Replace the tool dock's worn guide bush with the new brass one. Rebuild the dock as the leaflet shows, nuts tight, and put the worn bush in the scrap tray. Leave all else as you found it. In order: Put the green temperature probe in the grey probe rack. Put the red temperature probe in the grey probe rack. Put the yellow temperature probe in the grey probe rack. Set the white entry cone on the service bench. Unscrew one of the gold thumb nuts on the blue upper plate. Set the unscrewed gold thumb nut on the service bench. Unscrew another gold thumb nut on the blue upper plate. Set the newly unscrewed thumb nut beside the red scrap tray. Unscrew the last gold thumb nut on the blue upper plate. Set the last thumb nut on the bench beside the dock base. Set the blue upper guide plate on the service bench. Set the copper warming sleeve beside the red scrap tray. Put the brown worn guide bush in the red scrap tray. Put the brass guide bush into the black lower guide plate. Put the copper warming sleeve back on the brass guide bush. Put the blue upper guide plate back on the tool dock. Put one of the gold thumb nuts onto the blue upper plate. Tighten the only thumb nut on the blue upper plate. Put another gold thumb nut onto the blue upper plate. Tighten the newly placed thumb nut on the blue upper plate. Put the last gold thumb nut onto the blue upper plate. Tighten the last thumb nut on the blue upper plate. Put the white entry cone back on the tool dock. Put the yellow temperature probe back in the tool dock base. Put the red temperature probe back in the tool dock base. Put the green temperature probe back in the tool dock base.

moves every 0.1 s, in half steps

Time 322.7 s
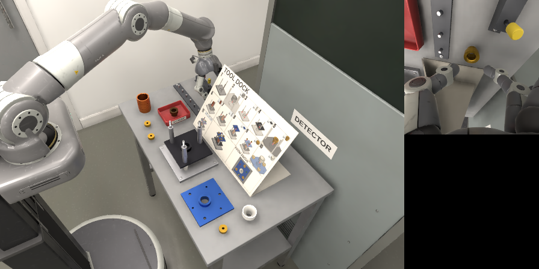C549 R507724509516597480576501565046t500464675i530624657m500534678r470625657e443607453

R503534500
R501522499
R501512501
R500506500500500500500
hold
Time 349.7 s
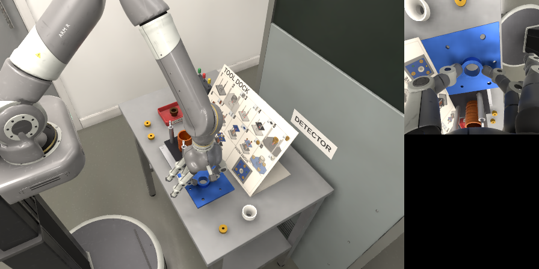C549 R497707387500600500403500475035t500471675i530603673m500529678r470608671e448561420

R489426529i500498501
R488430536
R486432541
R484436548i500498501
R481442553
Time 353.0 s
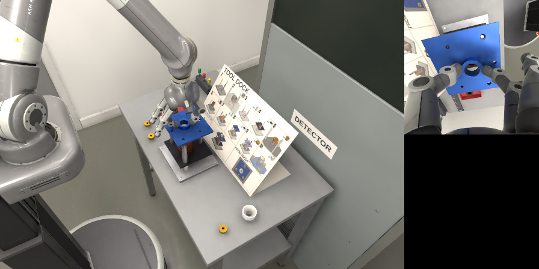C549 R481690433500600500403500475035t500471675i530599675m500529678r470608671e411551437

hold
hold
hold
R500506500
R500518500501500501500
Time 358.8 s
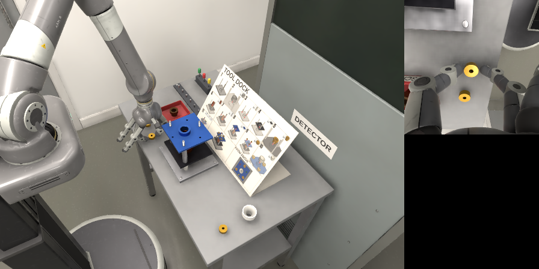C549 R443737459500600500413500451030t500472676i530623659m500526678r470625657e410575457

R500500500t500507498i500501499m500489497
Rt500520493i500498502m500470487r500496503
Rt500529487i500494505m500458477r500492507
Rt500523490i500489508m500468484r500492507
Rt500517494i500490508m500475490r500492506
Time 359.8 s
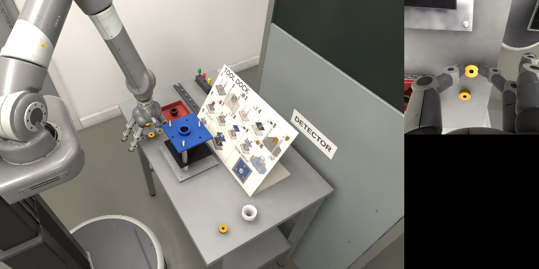C549 R443736459500600500413500451021t500476675i530601675m500521677r470606671e409574457

R501458499500498500500r500496502
R503438500500492500500t500505498r500496502
R504420499500484500500m500491497r500495502
R511404495500458500500
R519398491500432500500i500501499r500496502
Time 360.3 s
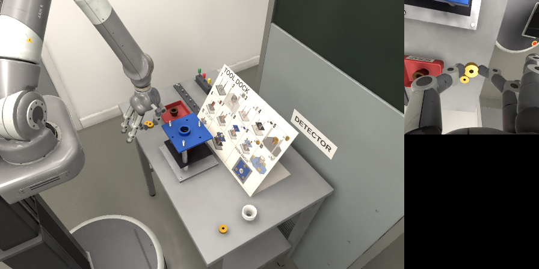C549 R444717459500600500422500437021t500476675i530606671m500521677r470600674e400560449

R526412489500416500500t500507498m500490496r500495502
R527430491497410500500m500489496
R529444492497408500500
R527452491500408500500t500508498m500488496
R526460489500408500500
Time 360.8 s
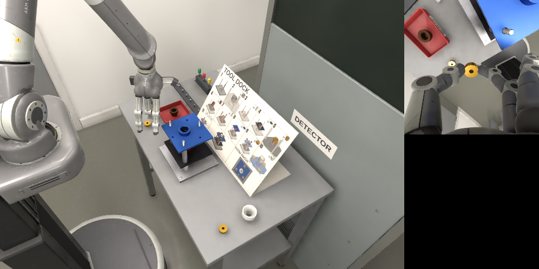C549 R452698456500600500496500400021t500476675i530603674m500521677r470595676e403545432

R526466489499408501500
R527470491499408501500t500507498m500489497
R529474492500408500500t500506498m500490497
R527476491500410500500t500505498m500491497
R526478489500410500500t500504499m500493498
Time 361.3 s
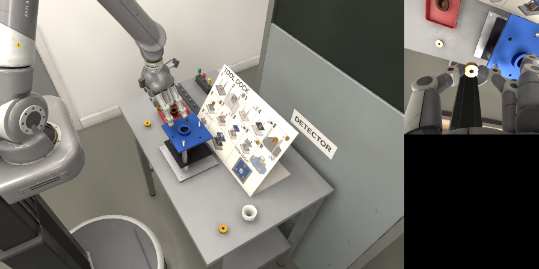C549 R459690453500600500575500434021t500476675i530602674m500521678r470595676e411540421

R526480492500408500500t500503499i500506496m500494498r500502499
R527482491499408501500i500508495m500495498r500504498
R527484491499410501500t500503499i500509494r500506497
R526486489501410501500i500508494m500496498r500507497
R526488489501408501500m500494498
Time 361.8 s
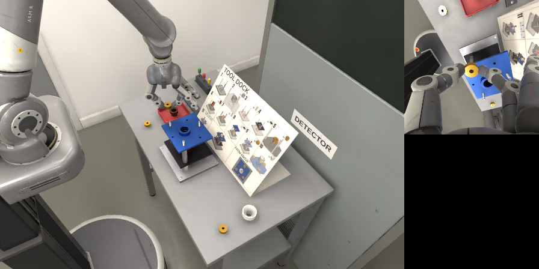C549 R466685451500600500599500517022t500476675i530608670m500521678r470600674e418538413

R527488491500408500500t500505499i500503498m500492498r500501500
R527490491500408500500t500506498i500503498m500489497r500496502
R524492491500408500500t500507498i500502498r500495502
R526494489500408500500m500490497r500495502
R526494489500408500500t500505499m500493498r500496502
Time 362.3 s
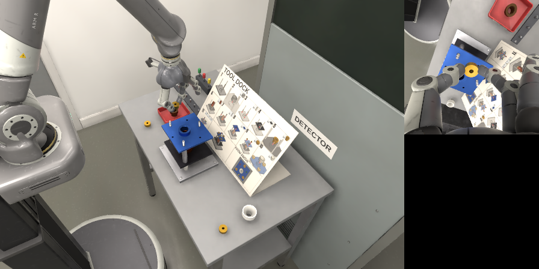C549 R473683449500600500556500583021t500476675i530607671m500521678r470598675e425538406

R526496489500408500500t500504499i500504497m500495498r500500501
R527496491500408500500t500503500i500508495m500496499r500504498
R527496491500408500500t500502499i500510493m500497499r500509495
R527498491500408500500i500511492m500497499r500511494
R526500489500408500500t500501499i500510493m500498499r500511493
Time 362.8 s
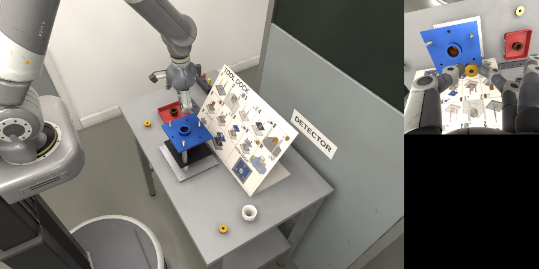C549 R480682446500600500471500596022t500476676i530609670m500521678r470602673e432540399

R526502489500408500500i500510493r500510494
R526504489500408500500t500502500i500509493m500497499r500507495
R527504491501410499500t500505499i500504496m500493498r500503498
R527504491501410499500t500507498i500498502m500490497r500495503
R526506489500408500500t500506498i500492506m500491497r500492505
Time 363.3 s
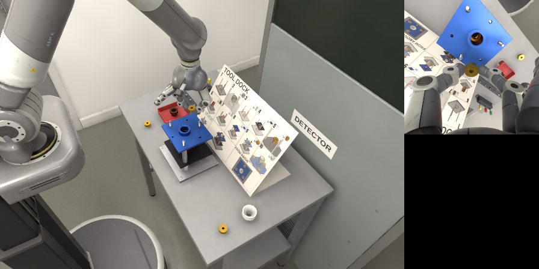C549 R487682443500600500407500538022t500476676i530617663m500521678r470613666e440543392

R526512492500408500500t500504499m500493498r500492505
R526516492500412500500t500503499i500494504m500495498r500493504
R520520492500430500500t500502499i500499501m500496499r500498501
R514522495501450499500i500501499m500497499r500503498
R506522497501474499500i500503498m500497499r500507496
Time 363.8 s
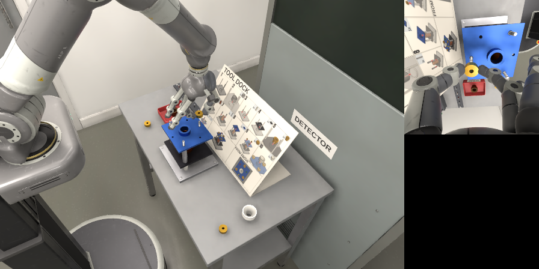C549 R494687441500600500408500462022t500476676i530611668m500521678r470604671e449549387

R500518500i500506495r500508496
R500512500t500503499i500508494m500495498r500504498
R500508500t500504499i500506496m500493498r500498501
R500504500500500500500t500505499i500502499m500492498r500499501
Ri500498501m500492498r500496503
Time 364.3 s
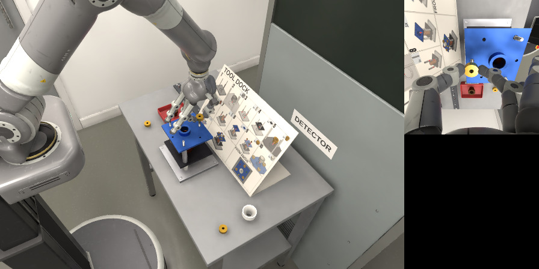C549 R494691441500600500410500455022t500476675i530615666m500521678r470610668e451551387

Ri500496503r500494504
Rt500504499m500494498r500498501
R499500499500498500500i500508494m500495498r500509493
Rr500515489
Ri500508493r500516487
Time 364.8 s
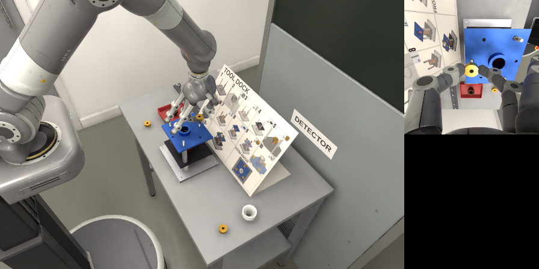C549 R494691441500600500411500455022t500476676i530614666m500521678r470615665e451551387

Rt500503499i500508493r500512490
Ri500507494
hold
Ri500507494
hold
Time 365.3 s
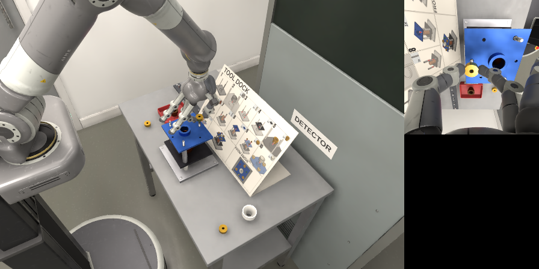C549 R494691441500600500411500455022t500476676i530619662m500521678r470627655e451551387

hold
hold
R500502500
R499506501
R499510501
R500512500
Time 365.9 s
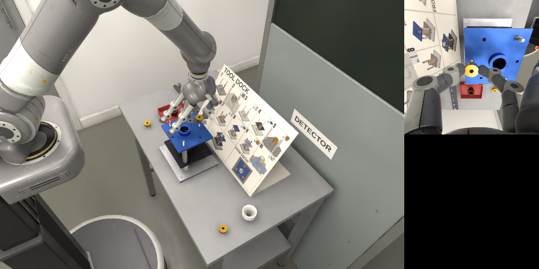C549 R494692441500600500411500454022t500476676i530621660m500521678r470627655e452551387

R499510499
R500508500
R500508500
R501508499
hold
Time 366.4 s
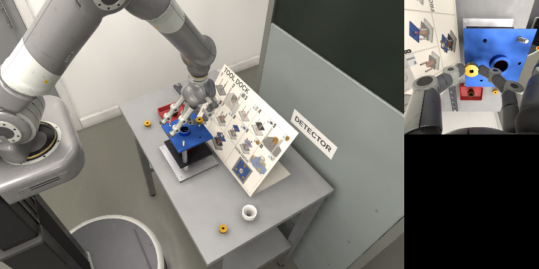C549 R494695441500600500411500455022t500476676i530621660m500521678r470627655e453553388

hold
hold
R500506500
R500512500
R500512500
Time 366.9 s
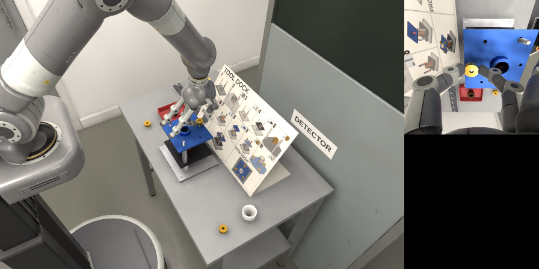C549 R494696441500600500411500455022t500476676i530621660m500521678r470627655e454554388

R500508500
hold
hold
R500502500500548500500
R500502500500598500500
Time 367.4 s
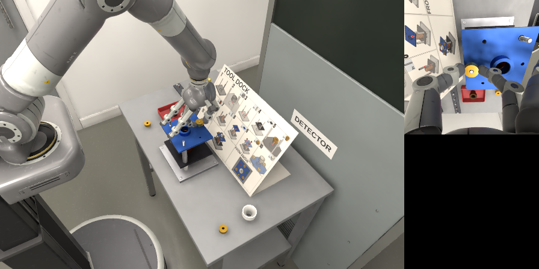C549 R494697441500600500405500468022t500476676i530621660m500521678r470627655e454554390

R500502500500614500500
R500502500500612500500e477490543
R501502501500612500500
R500502503499614499500
R501502501500614500500
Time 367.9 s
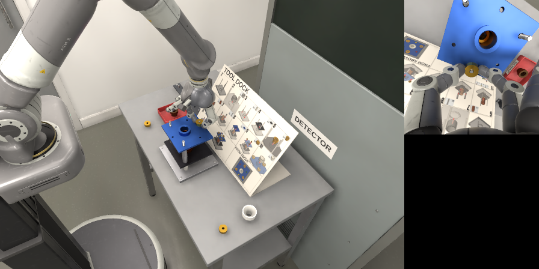C549 R494697441500600500428500570022t500476676i530621660m500521677r470627655e447551401

R501502501500612500500
R501502501500612500500
R501502501500612500500
R501500501500612500500
R501500501500612500500
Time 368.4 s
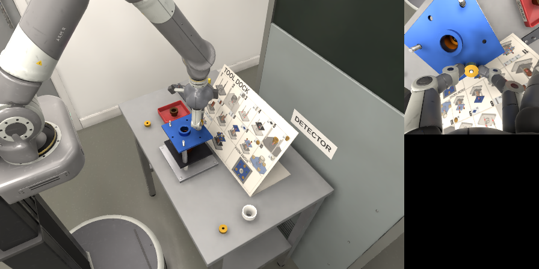C549 R494698441500600500529500596022t500476676i530621660m500521677r470627655e442550410

R501502501500612500500
R501502501500612500500
R501502499500612500500
R501502499500612500500
R500502500500612500500
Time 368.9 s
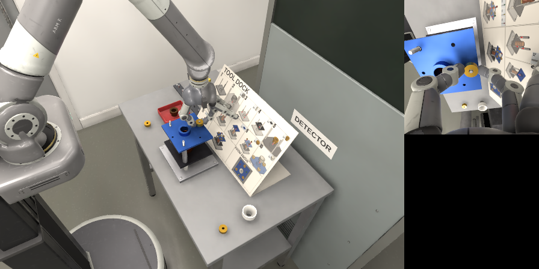C549 R494698441500600500598500519022t500475676i530621660m500521677r470627655e436551420

R501502499500612500500e472514546
R501502499500612500500
R500502500499612499500
R500502500500612500500
R500502500500612500500
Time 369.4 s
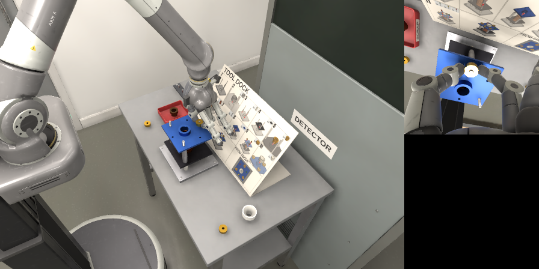C549 R494698441500600500562500422022t500475676i530621660m500521677r470627655e428555432

R500502500499612501500
R500502500500612500500
R500502500500612500500
R500502500500612500500
R500502500497612500500
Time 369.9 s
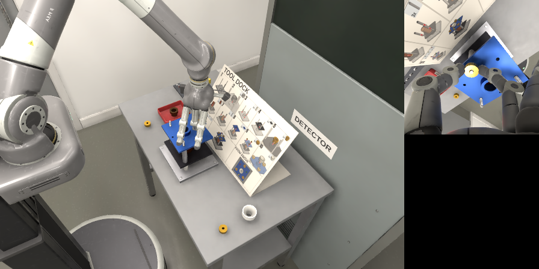C549 R494698441500600501459500409022t500476676i530621660m500521677r470627655e421563444

R500502500499612501500
R500502500500612500500
R500502500500612500500
R500502500500612500500
R500502500499604499500
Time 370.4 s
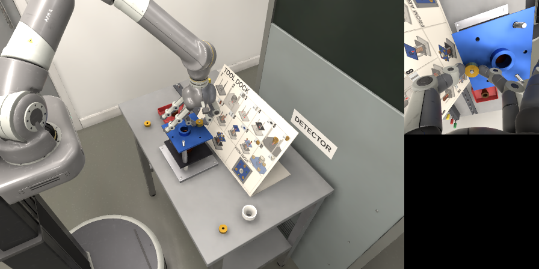C549 R494698441500600500400500494022t500476676i530621660m500522678r470627655e413575456

R500502500499566499500
R500502500500522500500i500506495
hold
hold
R500500500t500502499i500501499m500496499
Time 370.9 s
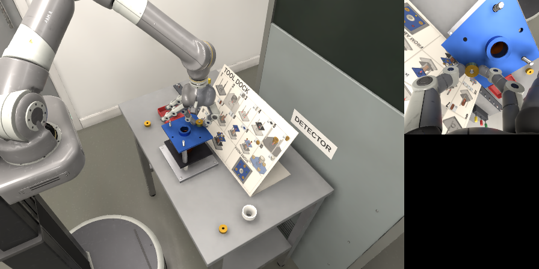C549 R494698441500600500403500523022t500476676i530626656m500522678r470627655e410579459

R500498500500492500500t500501500i500498501m500499500
R500490500500452500500t500499500i500497503m500501500
R500482500500408500500t500498500i500498502m500502500
R501484499500390500500t500496500m500504500
R501490499500386500500
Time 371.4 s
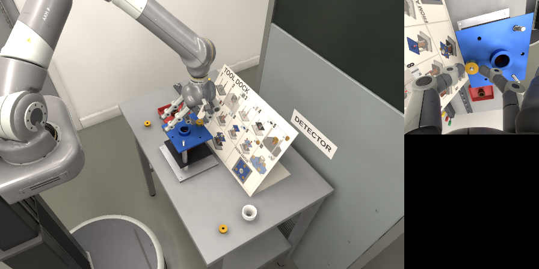C549 R494695441500600500406500465026t500474676i530624658m500524678r470627655e414570453

R500496500500386500500t500497500
R500498500500388500500t500498500i500502498m500502500r500499501
R500498500500388500500
R500498500500388500500t500499500r500498501
R501500499500388500500i500503497r500499501
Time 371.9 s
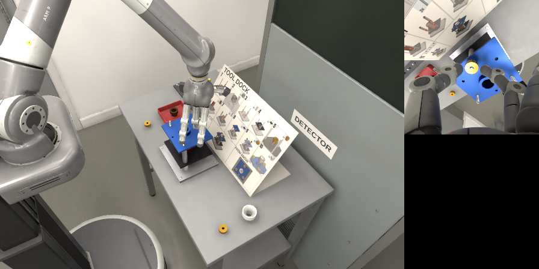C549 R494695441500600500488500401033t500471676i530622660m500527678r470625656e421558440

R501500499500388500500
R500498500500388500500
R500498500499388501500i500504496
R500500500499388501500
R500500500501388501500
